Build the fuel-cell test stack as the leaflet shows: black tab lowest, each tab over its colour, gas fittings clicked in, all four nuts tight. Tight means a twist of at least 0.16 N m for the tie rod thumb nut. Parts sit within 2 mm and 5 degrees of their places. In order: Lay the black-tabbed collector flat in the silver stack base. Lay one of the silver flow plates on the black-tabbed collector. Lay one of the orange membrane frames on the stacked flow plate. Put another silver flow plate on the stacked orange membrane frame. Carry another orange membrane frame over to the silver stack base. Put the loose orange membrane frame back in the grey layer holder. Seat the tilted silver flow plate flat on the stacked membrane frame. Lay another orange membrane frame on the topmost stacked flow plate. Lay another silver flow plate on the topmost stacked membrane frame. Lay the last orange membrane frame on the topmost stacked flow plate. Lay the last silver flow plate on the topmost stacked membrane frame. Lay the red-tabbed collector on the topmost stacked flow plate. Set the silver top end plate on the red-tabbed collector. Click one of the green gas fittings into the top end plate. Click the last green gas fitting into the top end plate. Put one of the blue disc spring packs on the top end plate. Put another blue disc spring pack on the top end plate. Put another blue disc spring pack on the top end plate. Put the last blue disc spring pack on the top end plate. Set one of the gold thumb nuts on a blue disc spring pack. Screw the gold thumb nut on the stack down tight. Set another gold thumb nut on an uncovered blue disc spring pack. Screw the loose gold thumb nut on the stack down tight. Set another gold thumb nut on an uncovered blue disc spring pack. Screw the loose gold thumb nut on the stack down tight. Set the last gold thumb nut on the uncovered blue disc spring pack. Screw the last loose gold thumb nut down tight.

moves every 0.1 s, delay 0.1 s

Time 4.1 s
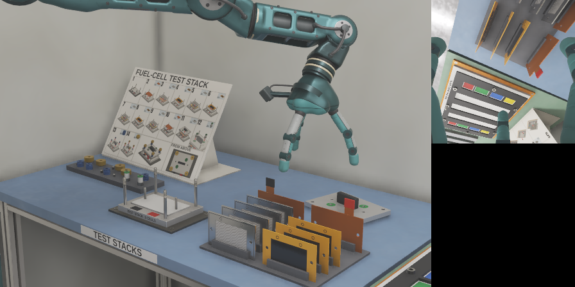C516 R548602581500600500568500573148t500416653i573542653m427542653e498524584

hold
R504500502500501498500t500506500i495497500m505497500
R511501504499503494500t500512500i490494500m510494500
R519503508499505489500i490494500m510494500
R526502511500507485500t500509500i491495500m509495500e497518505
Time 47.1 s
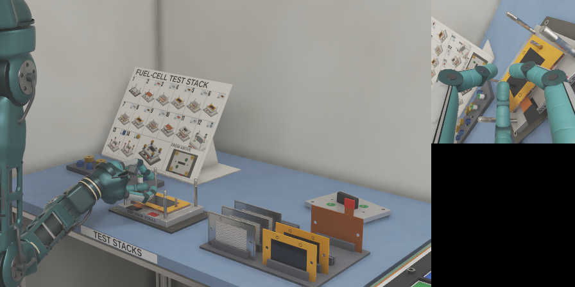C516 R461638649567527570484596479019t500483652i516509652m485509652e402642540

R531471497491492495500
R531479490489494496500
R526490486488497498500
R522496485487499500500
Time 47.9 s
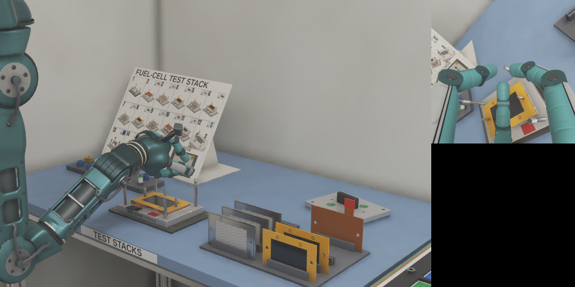C516 R483627641559549565493582444020t500482652i516509653m484509652e403643553

R522499486482500506500
R520499487482500506500
R520499487483501508500
R520498487483502509500
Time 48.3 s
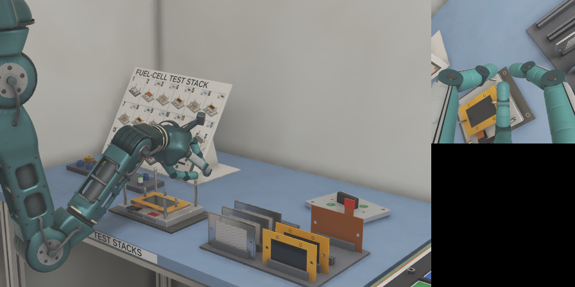C516 R493627634553569549488563424020t500482652i516509653m484509652e417642564

R520498487484504510500
R520499487485505511500
R520499487487506512500
R521498487488508513500
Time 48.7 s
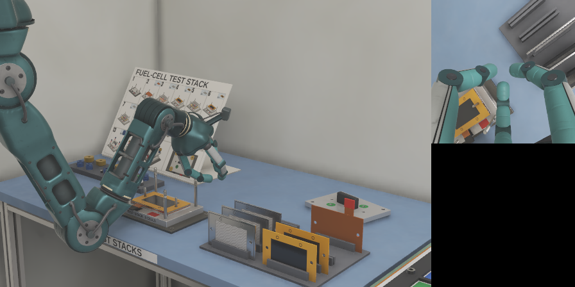C516 R501627628544586528474541413020t500482652i516509653m484509652e434637574

R521498487489509513500
R521498486491510513500
R522498486492511512500
R523498485492511512500
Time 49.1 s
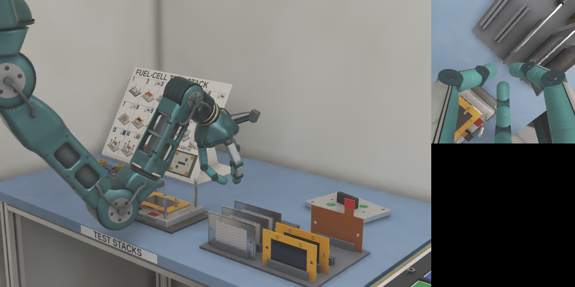C516 R512626621526596506453518414020t500482652i516509653m484509652e452625582

R524502485493512512500
R525508484494513512500
R521514486496511509500
R513520491498506504500
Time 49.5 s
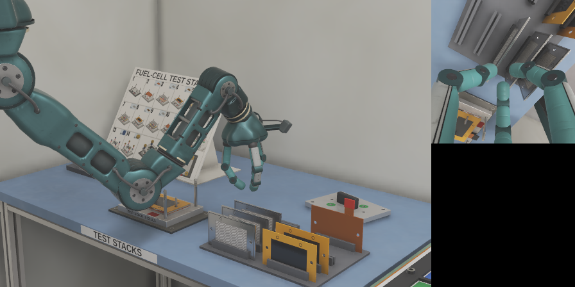C516 R522630614508599494436500423020t500482652i516509653m484509652e462617583

R506518495
R502509498
R500502500
hold
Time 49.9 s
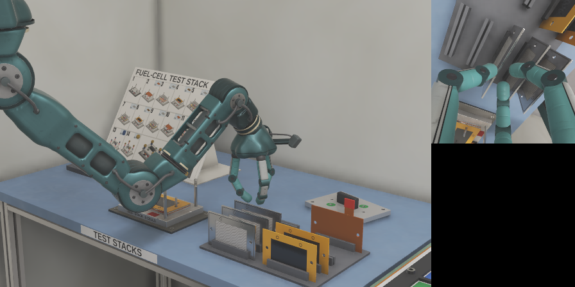C516 R523634613508599493435500424020t500482652i516509653m484509652e461618582

hold
R500507500t500501500i497498499m502499500
R500513500t500506498i492495496m507496497
R500515500t500502499i497498498m502499499
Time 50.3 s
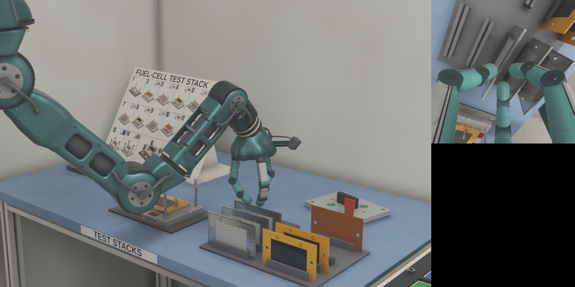C516 R523637613508599493435500424018t500483652i515509652m485509652e460619581

R500514500t500506497i492495496m508496496
R499509500t500498501i503502502m497502502
hold
Rt500498501i502501501m498501501
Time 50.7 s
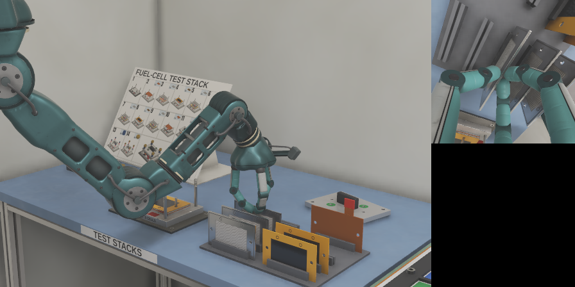C516 R523641613508599493435500424012t500485651i511507651m488507652e458621580

Rt500505498i493496497m507496496
Rt500515492i481489488m519489487
Rt500502501i499499501m502499501
Rt500495502i506504503
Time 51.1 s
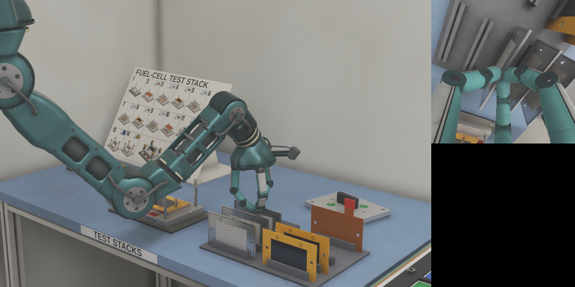C516 R523641613508599493435500424002t500488650i507504649m493504648e458621580

hold
Rm501500502
Ri502501501m503498501
hold
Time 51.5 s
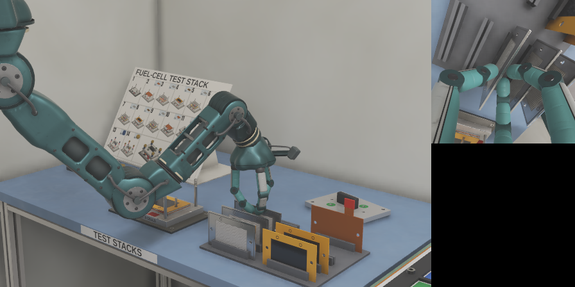C516 R523641613508599493435500424011t500483652i513507652m491505653e458621580

Rm504497500
Rt500509496i489494494m511494493
Rt500520490i476486484m523487482
Rt500499501i497498501m501500501
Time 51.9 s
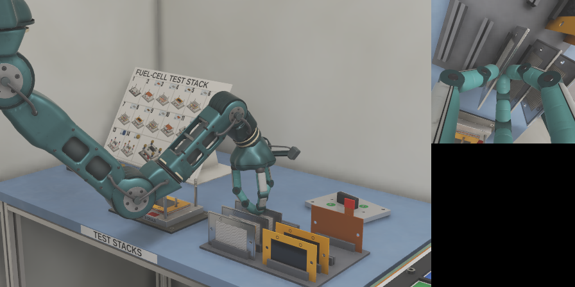C516 R523641613508599493435500424001t500487651i508505650m497502651e458621580

Rm497502502
Ri499500502
Ri496497500
Ri495497500
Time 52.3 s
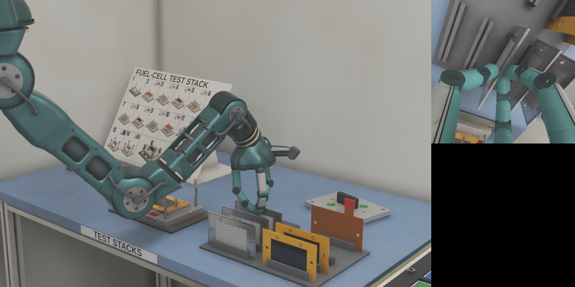C516 R523641613508599493435500424006t500484653i509505653m494504653e458621580

Rt500506497i492495495m508495495
Rt500518491i479488484m522487484
Rt500505500i497498499m503498500
Rt500505498i488493493m511494493
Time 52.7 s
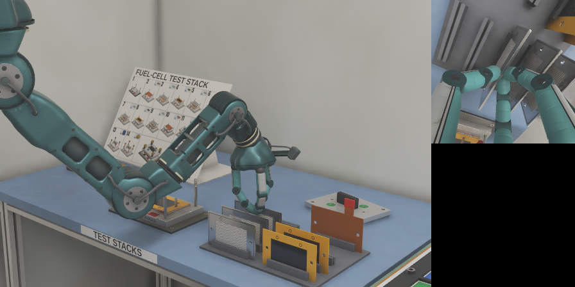C516 R523641613508599493435500424000t500488651i506504652m494503652e458621580

Rt500515491i475486481m523486481
Rt500526481i465480466m534480466
R501498500t500525483m533481468
R500487500i465480467m533481468
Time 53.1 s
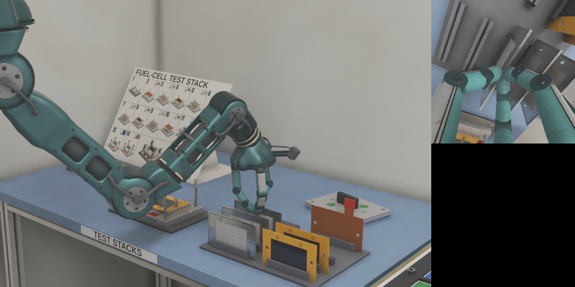C516 R523641613508599493435500424000t500489650i505503652m495503652e458621580

R499475501501500499500
R496466503502497496500
R492463505503493492500
R486469508504490488500
